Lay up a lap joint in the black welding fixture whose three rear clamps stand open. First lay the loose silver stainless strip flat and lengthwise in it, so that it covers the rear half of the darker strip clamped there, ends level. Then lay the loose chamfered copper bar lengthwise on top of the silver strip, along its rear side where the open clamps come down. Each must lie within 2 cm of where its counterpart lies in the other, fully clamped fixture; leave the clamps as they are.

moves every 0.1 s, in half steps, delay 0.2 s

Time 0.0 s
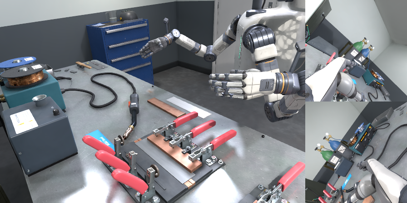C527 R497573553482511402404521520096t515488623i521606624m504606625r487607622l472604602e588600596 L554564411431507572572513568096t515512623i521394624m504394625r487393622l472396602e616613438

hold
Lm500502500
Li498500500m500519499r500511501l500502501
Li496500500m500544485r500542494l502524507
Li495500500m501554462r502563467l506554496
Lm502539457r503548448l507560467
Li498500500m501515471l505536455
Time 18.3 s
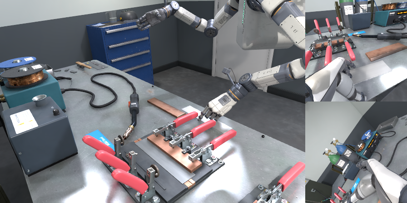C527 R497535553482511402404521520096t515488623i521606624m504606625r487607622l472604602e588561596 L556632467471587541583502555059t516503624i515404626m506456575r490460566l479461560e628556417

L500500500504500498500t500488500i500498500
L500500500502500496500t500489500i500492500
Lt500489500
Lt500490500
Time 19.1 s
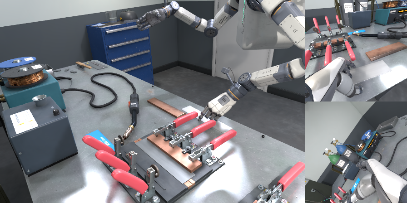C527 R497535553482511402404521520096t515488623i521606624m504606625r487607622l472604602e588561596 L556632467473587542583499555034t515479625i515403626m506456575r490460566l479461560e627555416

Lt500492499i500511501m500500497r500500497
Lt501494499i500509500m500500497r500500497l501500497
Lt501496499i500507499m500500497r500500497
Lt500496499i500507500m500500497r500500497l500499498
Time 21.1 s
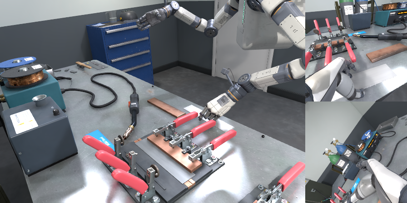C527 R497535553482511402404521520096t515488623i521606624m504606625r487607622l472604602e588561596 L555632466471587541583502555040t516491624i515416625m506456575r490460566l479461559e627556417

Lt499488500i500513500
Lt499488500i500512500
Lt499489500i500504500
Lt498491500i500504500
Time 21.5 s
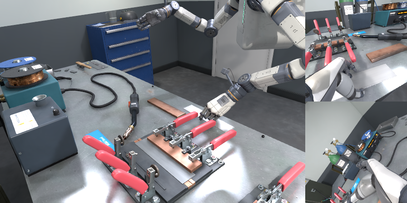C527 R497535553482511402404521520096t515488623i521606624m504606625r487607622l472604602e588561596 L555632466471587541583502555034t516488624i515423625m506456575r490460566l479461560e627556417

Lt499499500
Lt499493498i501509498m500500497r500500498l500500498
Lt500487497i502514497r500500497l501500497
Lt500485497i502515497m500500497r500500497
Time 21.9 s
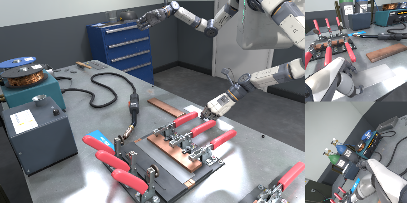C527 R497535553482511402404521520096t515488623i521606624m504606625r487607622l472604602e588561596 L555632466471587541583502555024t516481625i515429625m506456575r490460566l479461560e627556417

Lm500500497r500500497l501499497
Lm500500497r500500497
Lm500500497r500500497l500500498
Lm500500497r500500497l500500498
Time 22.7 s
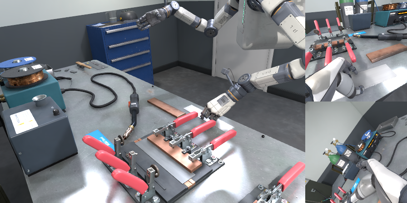C527 R497535553482511402404521520096t515488623i521606624m504606625r487607622l472604602e588561596 L555632466470587540583503555025t517483625i516431625m507456567r490460559l479460553e628556417

hold
Lm500499498r500499499l500499499
hold
hold
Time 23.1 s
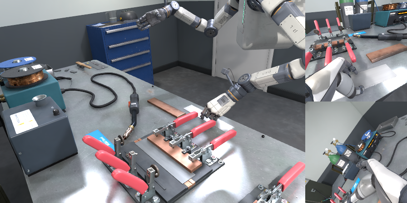C527 R497535553482511402404521520096t515488623i521606624m504606625r487607622l472604602e588561596 L555632466470587540583503555025t517483625i516431625m507456563r490459557l478459551e628556417

L500492500r499498499
L500480498
L502452494t500486497i501512496
L505432486t501484497i502514496
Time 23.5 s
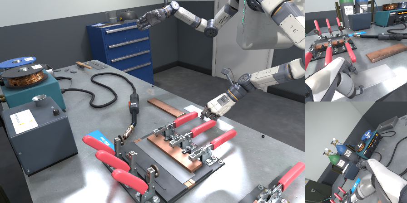C527 R497535553482511402404521520096t515488623i521606624m504606625r487607622l472604602e588561596 L555632466471587540583502555025t516482624i515431626m507455562r490458556l478458551e628556417

L494426470e478438451
L479436457e460432447
L459464439e451438456
L444492426e449450466
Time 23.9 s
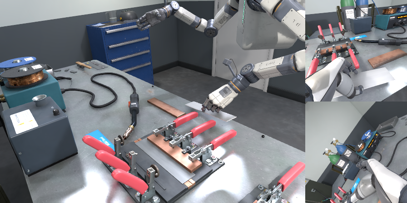C527 R497535553482511402404521520096t515488623i521606624m504606625r487607622l472604602e588561596 L555619462471587540583503556025t514482624i516430625m507455562r490457556l478458551e626546409

L447508432e460472481
L462514451e475488492
L480510471
hold
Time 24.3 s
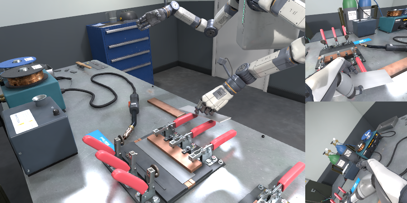C527 R497535553482511402404521520096t515488623i521606624m504606625r487607622l472604602e588562596 L544616448471587540583502555025t514482624i516430625m507455562r490457556l478458551e616535401

hold
hold
hold
hold
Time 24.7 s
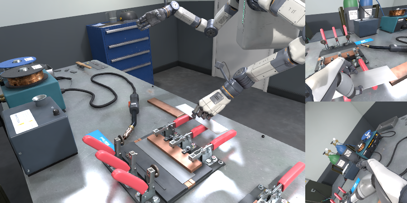C527 R497535553482511402404521520096t515488623i521606624m504606625r487607622l472604602e588561596 L542617444470587540583503555025t514482624i516430625m507455562r490457556l478458551e614535401

L502504502496500498500t502487498i501512497m500500501r500500501l500500501
L504506504492502497500t501497500i499500500m500501505l500500503
L502506504485502493500t501509500i499487500m500503508r500502505l500501505
L502510504479500490500t501513500i499482500m500501507r500503508l501502504
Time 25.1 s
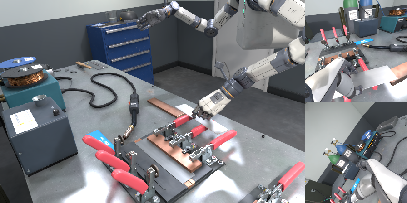C527 R497535553482511402404521520096t515488623i521606624m504606625r487607622l472604602e588561596 L542617444470587539583504555025t514482624i516430625m507455562r490457556l478458551e614535401

L502516502481500489500t500513500i499480500m500500506l501501503
L498516502490500495500t500506500m500499504r500501505
L500514500494500498500i500498500l500500502
L500510500i500502500
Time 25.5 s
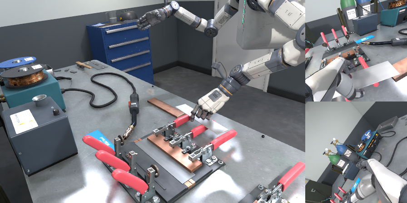C527 R497535553482511402404521520096t515488623i521606624m504606625r487607622l472604602e588561596 L542619445476593528584506554043t515493624i515413626m507457571r490460564l478460556e611538402

hold
Ll501500501
hold
hold
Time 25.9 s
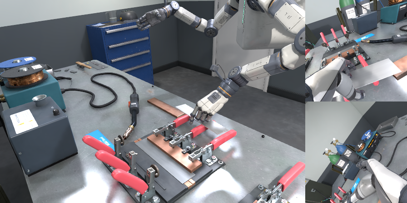C527 R497535553482511402404521520096t515488623i521606624m504606625r487607622l472604602e588561596 L542622445476594525584506554046t515495624i515411625m507456574r490460566l478460558e611541403

L502500500498506502500t500489500i500512500l500501501
L504500500496512506500
Lt500490500i500512500
Lt500491500i500501500
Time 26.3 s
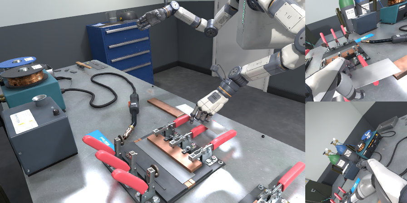C527 R497535553482511402404521520096t515488623i521606624m504606625r487607622l472604602e588561596 L542621445476594525585507553042t515492625i515415625m507456574r490460566l479460559e611540403

Lt500499500i500504500
Lt501492498i501512498m500500498r500499498l501500498
Lt502484497i503521496m500500497r500500497
Lt502480496i503521495m500500497r500500497l501499497
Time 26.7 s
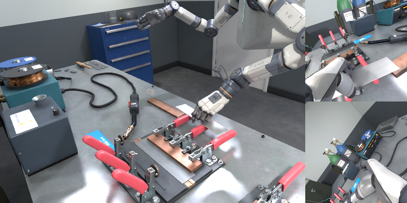C527 R497535553482511402404521520096t515488623i521606624m504606625r487607622l472604602e588561596 L543622445475594525586509550031t515484625i515422626m507456574r490460566l478461559e612540403

Lt502477495i502520495m500500497r500500497
Lt502477495m500500497r500500497l501500498
Li501515497m500500497r500500497l500500498
Lt502479496m500500497r500500497l500500498
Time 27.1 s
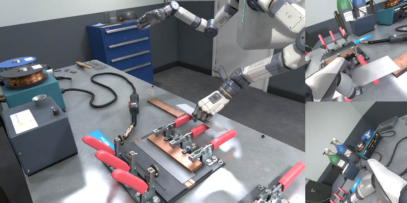C527 R497535553482511402404521520096t515488623i521606624m504606625r487607622l472604602e588561596 L543622445475594525586509550024t515482624i516431624m507456570r490460563l479460556e612540403

Li502516497m500500497r500499497l500500498
hold
Lm500500497r500499498l500499498
hold
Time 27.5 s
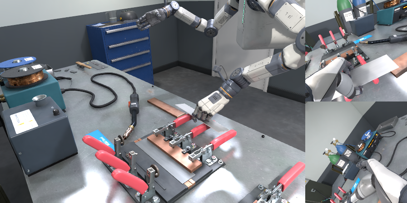C527 R497535553482511402404521520096t515488623i521606624m504606625r487607622l472604602e588561596 L543622445475594525586509550024t515482624i515430624m507456566r490460559l479460554e612540403

hold
Lm500499499r500499499l500499499
L500496500
hold
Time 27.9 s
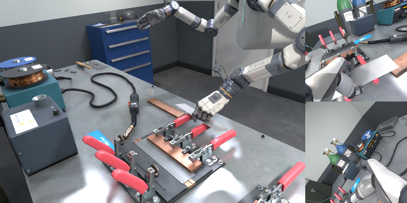C527 R497535553482511402404521520096t515488623i521606624m504606625r487607622l472604602e588561596 L543622445475594525586509550024t515482624i515431624m507456563r490459557l478459552e612540403

Lr500499499
hold
hold
L500490498
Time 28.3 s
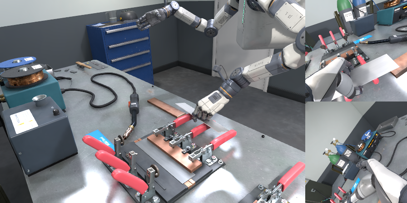C527 R497535553482511402404521520096t515488623i521606624m504606625r487607622l472604602e588561596 L543621445475594525586509550024t515482624i515431624m507455563r490458556l478458551e612540402

L496478496
L491464493e469458482
L485456485
L472460470
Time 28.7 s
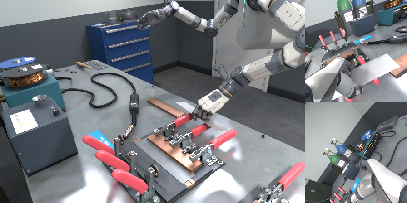C527 R497535553482511402404521520096t515488623i521606624m504606625r487607622l472604602e588561596 L542619444475594525586509550024t515482624i515431624m507455563r490457556l478458551e611538401

L461470461500498498500e461444487
L448478450500496498500e492472495
L437484433500496500500e512498501
L428488421500494502500e510506501
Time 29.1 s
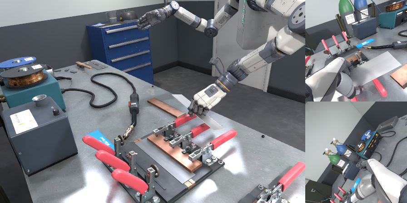C527 R497535553482511402404521520096t515488623i521606624m504606625r487607622l472604602e588561596 L537611438475594525586509550023t515482624i515432624m507455563r490457556l478458551e601525398

L426492419500494500500t502479495i502512497e494506500
L428492421500494500500e476504502
L430494425500494500500e462500503
L437496433500494500500e456494503
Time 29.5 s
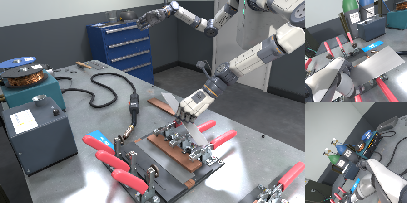C527 R497535553482511402404521520096t515488623i521606624m504606625r487607622l472604602e588561596 L522609422476594525584508554022t515481624i516433624m507455562r490457556l478458551e602525398

L450494444e466502505
L460496453498496500500e482512503
L463496459500496502500
L459506455500496502500
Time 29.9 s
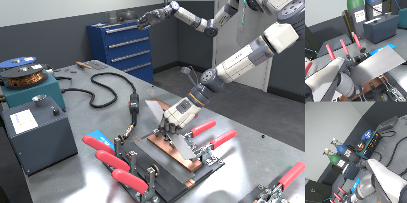C527 R497535553482511402404521520096t515488623i521606624m504606625r487607622l472604602e588561596 L509608407475594524582507557021t515480624i516433624m507455562r490457556l478458551e594524398

L452518451500496500500e483562519
L457534457
L472546472502498498500
L483548485502498498500
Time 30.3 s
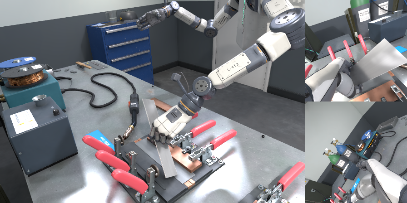C527 R497535553482511402404521520096t515488623i521606624m504606625r487607622l472604602e588562596 L500611397475594524580506559018t515478623i516435623m507455562r490457556l478458551e590533400

L491540493502498498500
L496526496
L500510498500500500500
hold
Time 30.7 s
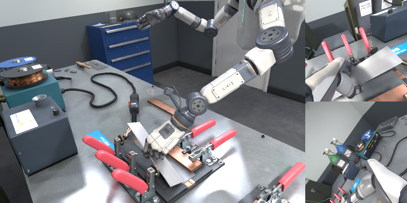C527 R497535553482511402404521520096t515488623i521606624m504606625r487607622l472604602e588561596 L496621394478594526580503560020t515479624i516432624m507456562r490457556l478458551e584542405

hold
hold
L500500502500498500500t504481496i501514497
L498502504494498494500
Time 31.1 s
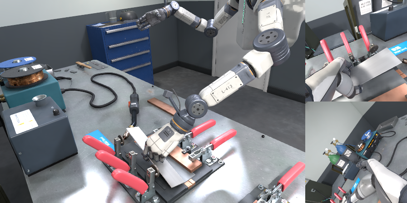C527 R497535553482511402404521520096t515488623i521606624m504606625r487607622l472604602e588561596 L496622394478594525580503559021t515479624i516432624m507456562r490457556l478458551e584543406

L498504504487496491500
L496502502485494491500
L496504502485494491500
L496504502485494489500
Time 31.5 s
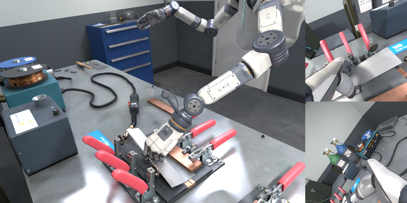C527 R497535553482511402404521520096t515488623i521606624m504606625r487607622l472604602e588561596 L496623394482596520579503561021t515479624i516432624m507456562r490457556l478458551e583545407

L496504504487496491500
L498504502
L500506500498500500500
L502506498
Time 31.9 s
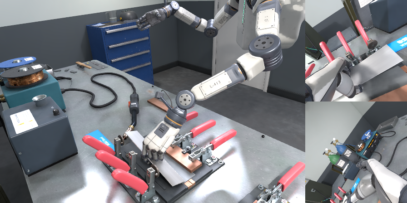C527 R497535553482511402404521520096t515488623i521606624m504606625r487607622l472604602e588561596 L495624394489599508577504564020t516479624i516432624m507456562r490457556l478458551e581547409

L500506500
L500506500
L500506500
L500508500
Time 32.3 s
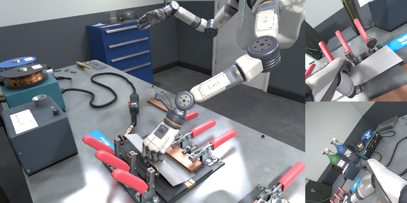C527 R497535553482511402404521520096t515488623i521606624m504606625r487607622l472604602e588561596 L495626394489599507577504564020t516479624i516432624m507456562r490457556l478458551e581549410

L500506500
L500498500
hold
hold
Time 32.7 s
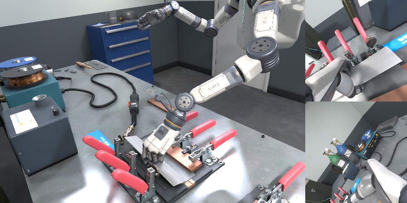C527 R497535553482511402404520520096t515488623i521606624m504606625r487607622l472604602e588561596 L495627394489599507577504564020t516479624i516432624m507456561r490457556l478458551e580549411

hold
Lt502480495
hold
L500500500500500498500t501489498i501507499
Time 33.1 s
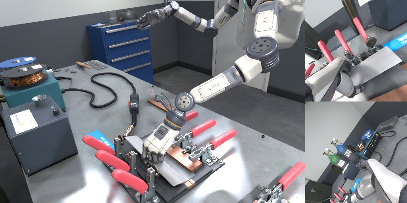C527 R497535553482511402404521520096t515488623i521606624m504606625r487607622l472604602e588561596 L495627394489599507577504564020t516479624i516432624m507456561r490457556l478458551e580549411

L500500500502500496500t500499500i500501500m500500501
L500500500504500496500t500502500i500498500m500500499
L500502500506500496500t500504500i500497500m500500499
L500502500504500496500t500504500i500497500m500499500
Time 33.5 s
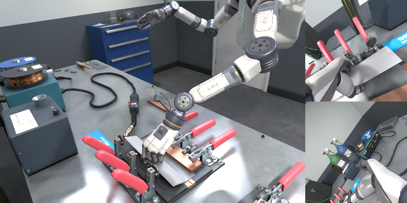C527 R497535553482511402404521520096t515488623i521606624m504606625r487607622l472604602e588561596 L495627394491599507577502564022t516480624i516430624m507456562r490457556l478458551e580549411

L500500502502500498500m500500501
Lt500501500
hold
hold
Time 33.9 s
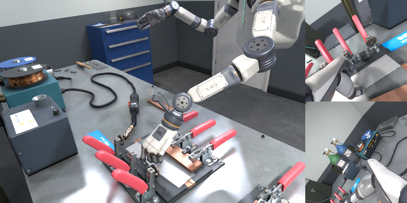C527 R497535553482511402404521520096t515488623i521606624m504606625r487607622l472604602e588561596 L495627394494599510577498564029t516485624i515426624m507455561r490457556l478458551e578549411

hold
L502502498
L502504498
hold
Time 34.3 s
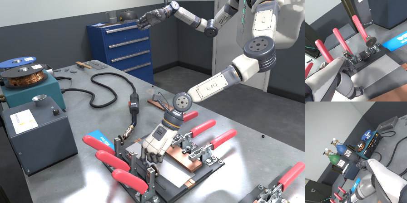C527 R497535553482511402404521520096t515488623i521606624m504606625r487607622l472604602e588561596 L495627394494599510577498564029t516485624i515426624m507456562r490457556l478458551e579549411

L500504500
hold
hold
L504500500509498511500t499504500i500496501m500501502r500501502l500501501
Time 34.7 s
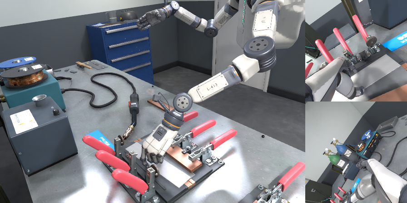C527 R497535553482511402404521520096t515488623i521606624m504606625r487607622l472604602e588561596 L495627394493599510577498564029t517485624i515426624m507456562r490457556l478458551e579549411

L506496498520496521500t499507500i500492501m500501506r500501504l500502504
L508496497524496526500t499507500m500501509l501503504
L506496498524496526500t499503500i500495500m499500508r500501506l501501505
L504500500520498521500t499500500m499499506
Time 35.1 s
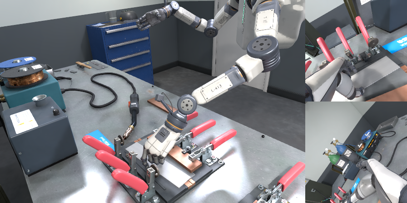C527 R497535553482511402404521520096t515488623i521606624m504606625r487607622l472604602e588561596 L496627394486597517576499565034t516488624i515422625m507457564r490458558l478459553e581548410

L504502500513498515500t500499500r500501505l500499503
L504502500511498511500r500500502l500500502
L504504498511498511500t500499500r500500502
L502504496507496510500
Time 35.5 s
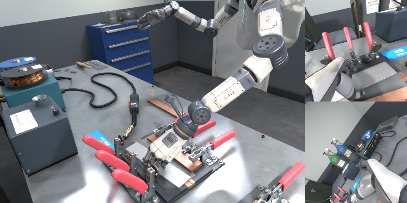C527 R497535553482511402404521520096t515488623i521606624m504606625r487607622l472604602e588561596 L496626394470590531575502566039t515491624i515417625m506456573r490460564l479460558e584547408

L502508498l500500501
hold
hold
Lt499497500i500503500
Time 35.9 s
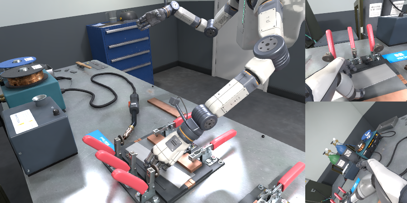C527 R497535553482511402404521520096t515488623i521606624m504606625r487607622l472604602e588561596 L497627394464587535573503568039t516491624i515417625m506456574r490460566l478461559e585548408

Lt499488500i500512500
Li500512500
Lt499489500i500510500
Lt498492500
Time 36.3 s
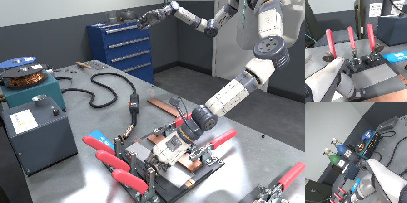C527 R497535553482511402404521520096t515488623i521606624m504606625r487607622l472604602e588561596 L497627394464587535573503568034t516488624i515422625m506456574r490460566l478461560e585548409

Lt499499500i500502500
Lt499493498i501508498m500500498r500500498l501500498
Lt500486497i502515496m500500497r500500497
Lt499484497i501516496m500500497l501500497
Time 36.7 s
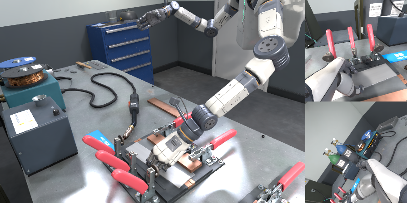C527 R497535553482511402404521520096t515488623i521606624m504606625r487607622l472604602e588561596 L497627394464587535573503568024t517481625i515429626m506456574r490460566l478461560e585548408

L500504502t499484497m500500497r500500497
Lm500500497r500500497l501500498
Li502515496m500500497r500500497l500500498
Lm500500497r500500497l500500498
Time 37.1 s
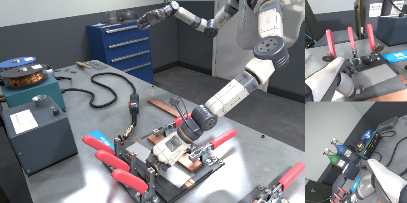C527 R497535553482511402404521520096t515488623i521606624m504606625r487607622l472604602e588561596 L497627394464587535573503568024t516482624i515430625m506456570r491460563l479461557e585549409

hold
Lm500500497r499499497l500499498
hold
hold
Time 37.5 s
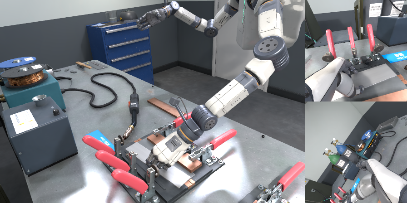C527 R497535553482511402404521520096t515488623i521606624m504606625r487607622l472604602e588561596 L497627394464587535573503568024t517482624i515430625m506456566r491460559l479461554e585549409

Lm500499498r500499499l500499498
hold
hold
L500500500500502500500r500499499
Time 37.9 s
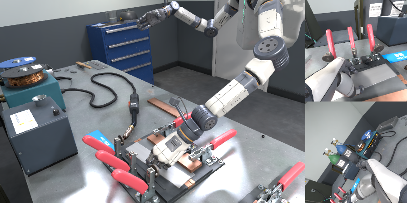C527 R497535553482511402404521520096t515488623i521606624m504606625r487607622l472604602e588561596 L497627394464587535573503568024t517482624i515430625m506456564r490459557l478459552e585549409

L498496500500504500500
L494496498500508498500
L492496499500512500500
L492496499500512502500t500486497i502513496r500499499
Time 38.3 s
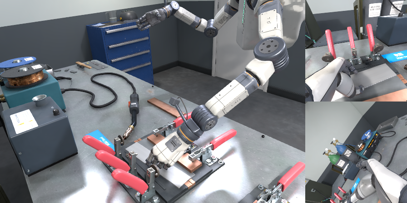C527 R497535553482511402404521520096t515488623i521606624m504606625r487607622l472604602e588561596 L497627394465587535574503567024t517482624i515430625m506455563r490458556l478459551e586550409

L496498498498510500500t500484497i502515496
L496502498
hold
L500504500
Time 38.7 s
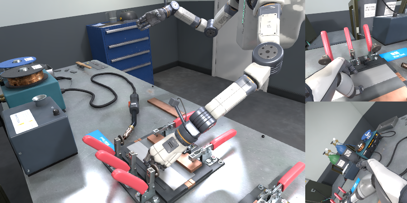C527 R497535553482511402404521520096t515488623i521606624m504606625r487607622l472604602e588561596 L495627394468587538580502560024t516482624i515430625m506455563r490457556l478459551e585554412

L500504500500500502500
hold
hold
L500502502
